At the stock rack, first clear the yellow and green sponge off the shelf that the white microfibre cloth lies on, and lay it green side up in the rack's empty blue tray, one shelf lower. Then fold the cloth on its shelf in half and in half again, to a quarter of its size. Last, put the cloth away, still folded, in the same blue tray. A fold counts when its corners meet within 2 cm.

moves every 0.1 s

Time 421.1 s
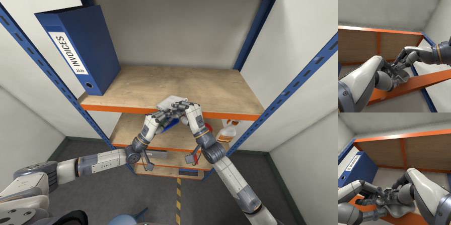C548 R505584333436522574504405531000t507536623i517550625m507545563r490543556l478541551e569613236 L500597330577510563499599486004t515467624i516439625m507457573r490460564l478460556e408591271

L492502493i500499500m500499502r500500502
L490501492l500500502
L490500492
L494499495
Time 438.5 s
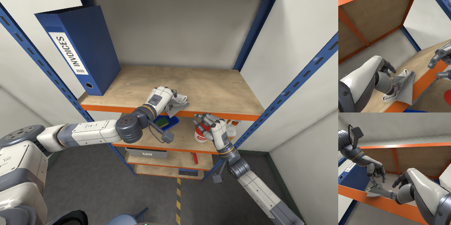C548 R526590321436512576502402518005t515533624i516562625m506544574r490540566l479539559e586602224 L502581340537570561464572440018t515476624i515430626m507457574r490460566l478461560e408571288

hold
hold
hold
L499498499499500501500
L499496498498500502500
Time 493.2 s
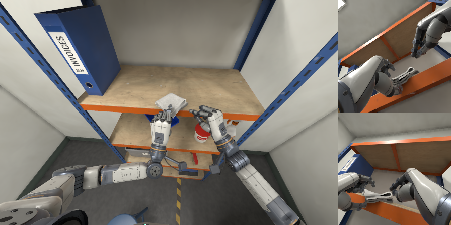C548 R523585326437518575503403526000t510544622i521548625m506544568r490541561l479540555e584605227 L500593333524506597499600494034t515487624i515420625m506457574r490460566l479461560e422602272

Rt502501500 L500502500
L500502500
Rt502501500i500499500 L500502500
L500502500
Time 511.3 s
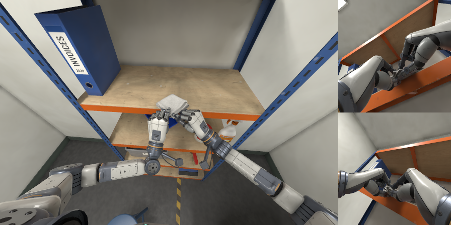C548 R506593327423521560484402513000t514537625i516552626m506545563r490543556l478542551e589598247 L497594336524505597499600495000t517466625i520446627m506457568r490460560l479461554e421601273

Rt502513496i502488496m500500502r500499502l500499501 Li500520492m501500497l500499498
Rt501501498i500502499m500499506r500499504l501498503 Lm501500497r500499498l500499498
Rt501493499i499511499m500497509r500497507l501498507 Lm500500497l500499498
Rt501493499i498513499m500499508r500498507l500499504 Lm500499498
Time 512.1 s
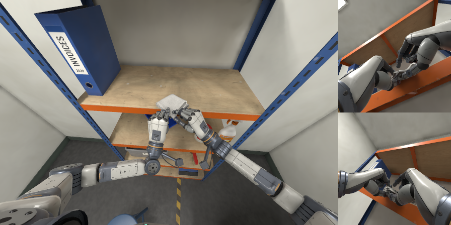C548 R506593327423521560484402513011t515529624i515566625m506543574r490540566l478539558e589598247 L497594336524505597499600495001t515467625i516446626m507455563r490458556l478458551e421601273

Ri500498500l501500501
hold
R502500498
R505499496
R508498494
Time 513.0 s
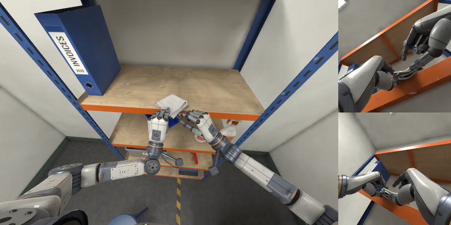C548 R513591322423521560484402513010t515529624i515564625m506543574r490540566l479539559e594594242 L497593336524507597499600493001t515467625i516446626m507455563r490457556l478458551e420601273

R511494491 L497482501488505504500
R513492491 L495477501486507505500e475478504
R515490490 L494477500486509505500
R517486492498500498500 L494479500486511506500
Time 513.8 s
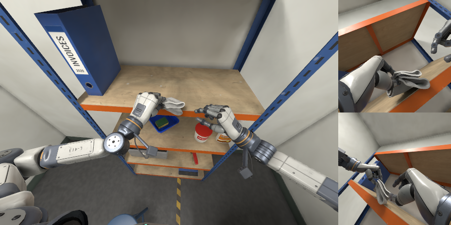C548 R526579317425533557473406520010t515529624i515564625m506543574r490540566l479539559e607575235 L492577336546548575474588460002t516467626i516447626m507455563r490457556l478458551e398576273

R517478501494499492500 L489482500489514507500
R517478501495499492500 L487482499490513508500
R516480501495498493500 L485482498490512509500
R513484502496499495500 L487485498492510507500
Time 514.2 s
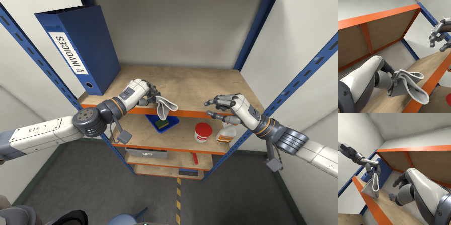C548 R534571317428546552462411527010t515529624i515564625m506543574r490540566l479539559e611559233 L486569336552563558456577454002t516468626i516447626m507455563r490457556l478458551e390559268

R509489502497499496500 L491489497494508504500
R507492501498499497500 L494494498495506504500
R507492501498500497500 L494494498496505504500
R506492501498500497500 L494494498496505504500
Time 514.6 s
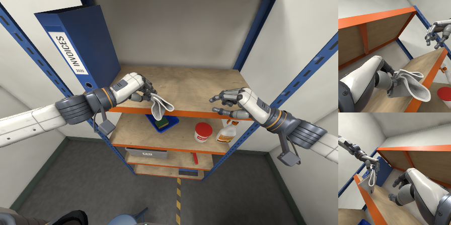C548 R537567317430552549458414530010t515529624i515564625m506543574r490540566l479539559e612553231 L483566334553569549448572454002t516468626i516447626m507455563r490457556l478458551e388551264

R506492500498499497500 L493494497496504504500
R506492500498499497500 L492494496497504504500
R506492501 L492494495497503504500
R507493501499501498500 L492494494497503503500
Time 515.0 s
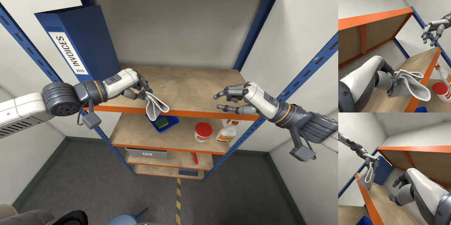C548 R539564318431555547455417531010t515529624i515564625m506543574r490540566l479539559e612550230 L480564333552574544443568453002t516468626i516447626m507455563r490457556l478458551e387547261

R508493501498501497500e500487497 L493494493497504503500e499501496
R506493500498500497500e500490499 L493494493497504504500e498497493
R506492500497499497500e498478500 L487494485496505506500
R507489501497499496500e496467501 L480488475495506508500
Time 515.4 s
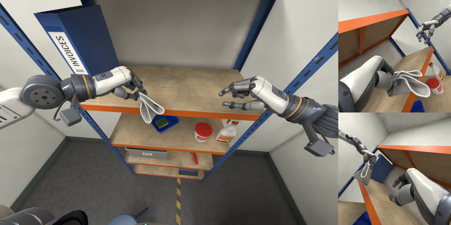C548 R543561318434561545450421535010t515529624i515564625m506543574r490540566l479539559e611543229 L474560327549580536435561453002t516468626i516448626m507455563r490457556l478458551e386547257

R506489500498499496500e495470502 L481490472495507507500
R505491500499499497500e496480500 L485493477495506506500
R504496501 L491496487t500479493
hold
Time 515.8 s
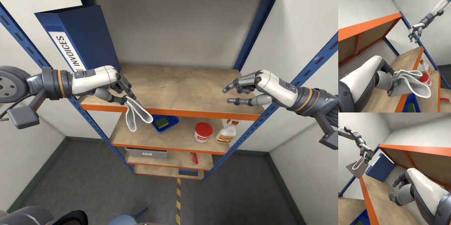C548 R545558318436564543447423535010t515529624i515564625m506543574r490540566l479539559e610534230 L469558319546584529429554455002t517468626i516448626m507455563r490457556l478458551e385550250

hold
hold
hold
hold
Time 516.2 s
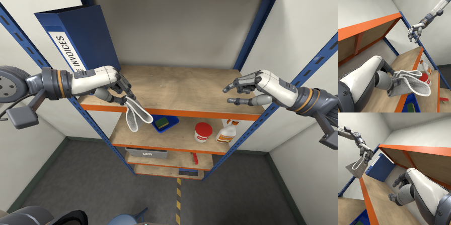C548 R545558318436564543447423535010t515529624i515564625m506543574r490540566l479539559e610534230 L469558319546584528429554455002t517468626i516448626m507455563r490457556l478458551e385550250

R500500500
L500500500500500501500
hold
hold
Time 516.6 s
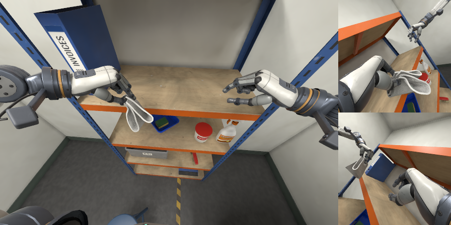C548 R545558318436564543447423535010t515529624i515564625m506543574r490540566l479539559e610534230 L469558319545585528428553455002t517468626i516448626m507455563r490457556l478458551e385550250

hold
hold
hold
hold
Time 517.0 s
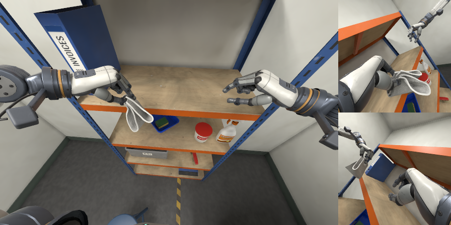C548 R545558318436564543447423535010t515529624i515564625m506543574r490540566l479539559e610534230 L469558319545585528428553455002t517468626i516448626m507455563r490457556l478458551e385550250

hold
hold
hold
R500502500 L500502500
R500506500e500504500 L500506500e500506500
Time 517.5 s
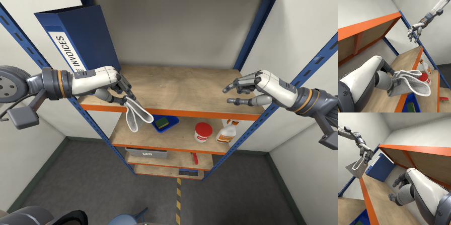C548 R545558318436564543447423535010t515529624i515564625m506543574r490540566l479539559e610534230 L469558319545585528428553455002t517468626i516448626m507455563r490457556l478458551e385550250

R500510500e500508500 L500510500e500511500
R500512500e500512499 L500512500e500513501
R500515500e500515499 L500515500e500515500
R500518500e500518500 L500518500e500518500
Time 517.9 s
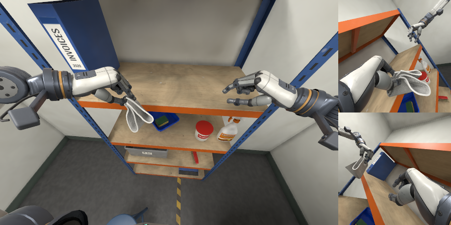C548 R545558318436564543447423535010t515529624i515564625m506543574r490540566l479539559e610533230 L469558319545585528428553455002t517468626i516448626m507455563r490457556l478458551e385549250

R500521500e500520500 L500520500e500520500
R500524500e500523500 L500524500e500521499
R500525500e501524500 L500525500e500522499
R500524500e500523500 L500524500e500522500
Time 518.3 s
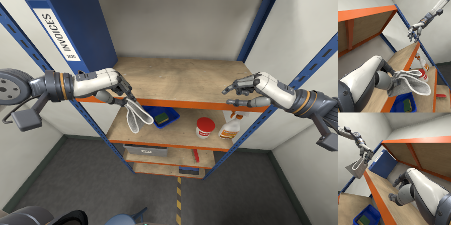C548 R545559318436564543447423535010t515529624i515564625m506543574r490540566l479539559e610534230 L469560319545585528428553455002t517468626i516448626m507455563r490457556l478458551e385550250

R500522500e500522500 L500521500e500522500
R500522500e500522500 L500523500e500523500
R500521500e500521500 L500521500e500522500
R500521500e500521500 L500521500e500521500
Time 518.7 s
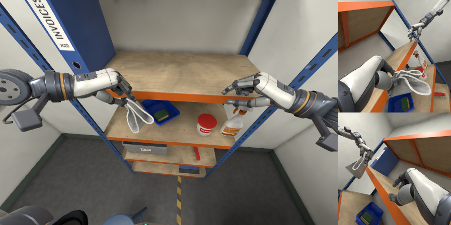C548 R545560318436564543447423535010t515529624i515564625m506543574r490540566l479539559e610535230 L469560319545585528428553455002t517468626i516448626m507455563r490457556l478458551e385550250

R500521500e500521500 L500521500e500520500
R500522500e500521500 L500522500e500520500
R500521500e500521500 L500521500e500521500
R500521500e500521500 L500521500e500522500
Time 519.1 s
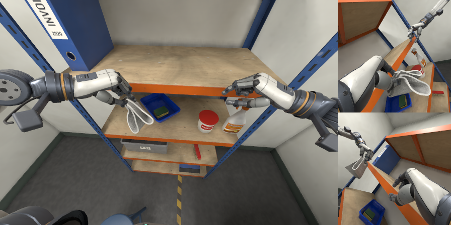C548 R545560318436564543447423535010t515529624i515564625m506543574r490540566l479539559e610534230 L469560319545585528428553455002t517468626i516448626m507455563r490457556l478458551e385549250

R500520500e500520499 L500520500e500521501
R500522500e500521500 L500521500e500521500
R500521500e500521500 L500521500e500521500
R500520500e500521499 L500520500e500521500
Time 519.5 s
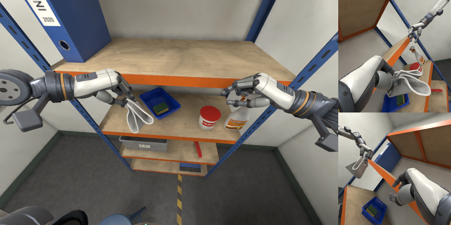C548 R545560318436564543447423535010t515529624i515564625m506543574r490540566l479539559e610534230 L469560319545585528428553455002t517468626i516448626m507455563r490457556l478458551e385549250

R500521500e500521499 L500521500e500521500
R500521500e500521500 L500521500e500521500
R500522500e500521500 L500522500e500521500
R500522500e500522500 L500522500e500522500
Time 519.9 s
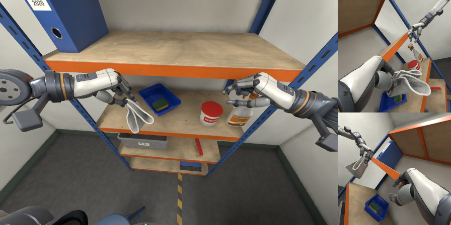C548 R545560318436564543447423535010t515529624i515564625m506543574r490540566l479539559e610533230 L469560319545585528428553455002t517468626i516448626m507455563r490457556l478458551e385549250

R500522500e500522500 L500522500e500522500
R500520500e500521500 L500520500e500521501
R500521500e500521500 L500522500e500521500
R500521500e500521500 L500521500e500521500
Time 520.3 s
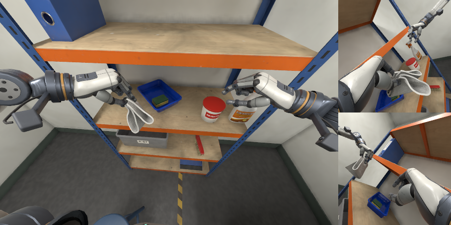C548 R545560318436564543447423535010t515529624i515564625m506543574r490540566l479539559e610534230 L469560319545585528428553455002t517468626i516448626m507455563r490457556l478458551e385549250

R500522500e500521500 L500521500e500521500
R500522500e500521500 L500521500e500521500
R500520500e500520499 L500520500e500521501
R500521500e500521499 L500521500e500522500
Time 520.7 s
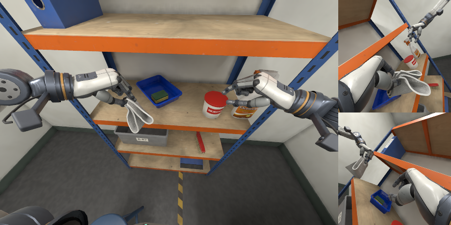C548 R545559318436564543447423535010t515529624i515564625m506543574r490540566l479539559e610533230 L469559319545585529428553455002t517468626i516448626m507455563r490457556l478458551e385549250

R500521500e500522500 L500522500e500522500
R500522500e500522500 L500522500e500522500
R500522500e500522500 L500522500e500522500
R500522500e500522500 L500522500e500522500
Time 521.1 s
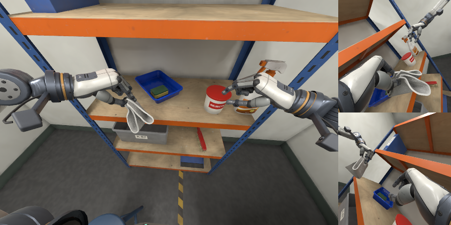C548 R545560318436564543447423535010t515529624i515564625m506543574r490540566l479539559e610535230 L469560319545585528428553455002t517468626i516448626m507455563r490457556l478458551e385550250

R500521500e500521500 L500521500e500521500
R500521500e500521500 L500521500e500521500
R500521500e500521500 L500521500e500521500
R500521500e500521500 L500521500e500521500
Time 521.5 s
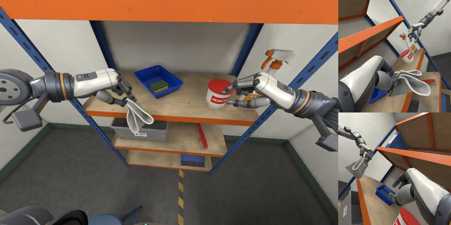C548 R545560318436564543447423535010t515529624i515564625m506543574r490540566l479539559e610533230 L469560319545585528428553455002t517468626i516448626m507455563r490457556l478458551e385549250

R500520500e500521499 L500520500e500521501
R500517500e499519499 L500517500e500521501
R500514500e499515499 L500514500e500518502
R500510500e500511499 L500510500e500512501
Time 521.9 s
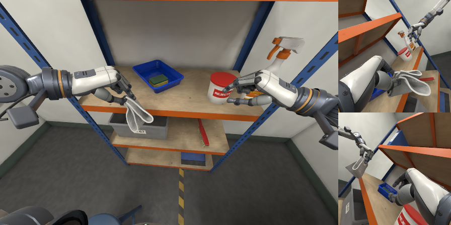C548 R545558318436564543447423535010t515529624i515564625m506543574r490540566l479539559e610533230 L469558319545585528428553455002t517468626i516448626m507455563r490457556l478458551e385549250

R500507500e500507500 L500506500e500507500
Re500504501 L500504500
hold
hold
hold
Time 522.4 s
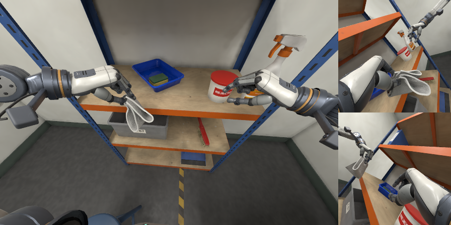C548 R544558318436564543447423535010t515529624i515564625m506543574r490540566l479539559e610533230 L469558319545585528428553455002t517468626i516448626m507455563r490457556l478458551e385550250

L500496511501498499500
L499490523501495498500
L499485534502492497500
L499483542503490496500
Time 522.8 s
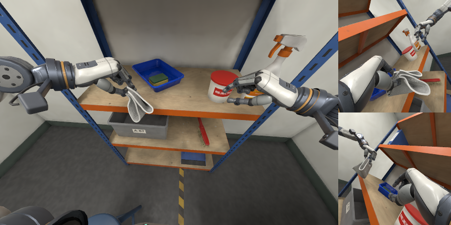C548 R544558318436564543447423535010t515529624i515564625m506543574r490540566l479539559e610533230 L468554328545583533433556451002t516468626i516448626m507455563r490457556l478458551e386547255

L499485547504488496500
L500488548504486496500
L501491549505486496500e510483524
L501494550505485496500e512483525
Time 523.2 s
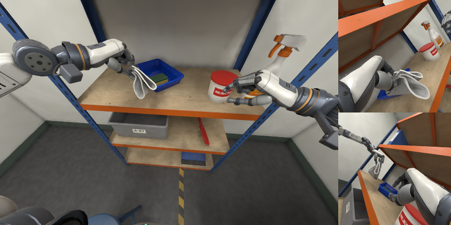C548 R544558318436564543447423535010t515529624i515564625m506543574r490540566l479539559e610533230 L469548349543578545447562443002t516468626i516448626m507455563r490457556l478458551e390540267

L501495550506485496500
L502496550506485496500i503518493
L503496550506485496500
L503497549506486496500
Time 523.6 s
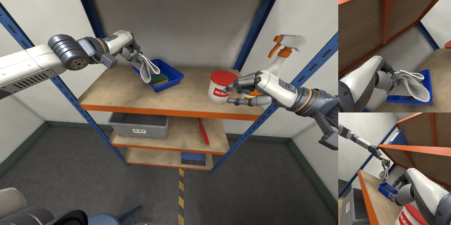C548 R544558318436564543447423535010t515529624i515564625m506543574r490540566l479539559e610534230 L469547371535572559463569438002t516468626i519448626m507455563r490457556l478458551e397537279

L504499546506488497500
L504500543506489498500
L505500543506489498500
L505501543507490497500
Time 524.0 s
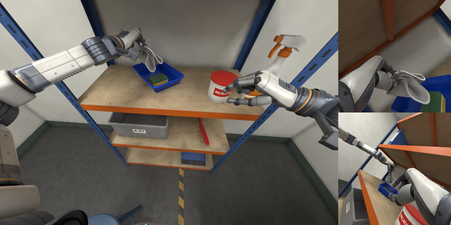C548 R544558318436564543447423535010t515529624i515564625m506543574r490540566l479539559e610534230 L471547390527566570475575439002t516468626i519448626m507455563r490457556l478458551e407542292

L505502542507490497500e531515527
L505504541506490498500
L505507534506491498500
L504512528507493498500
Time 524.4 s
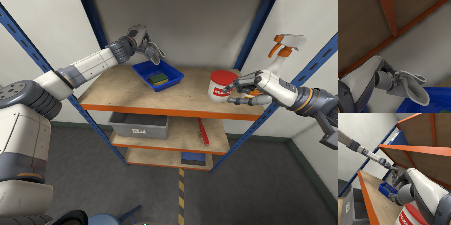C548 R544558318436564543447423535010t515529624i515564625m506543574r490540566l479539559e610533230 L473548407520559578486580442001t515468626i519448626m507455563r490457556l478458551e421548302

L503516521507494499500
L503519517506495499500
L502518514506496498500
L502516512505497499500
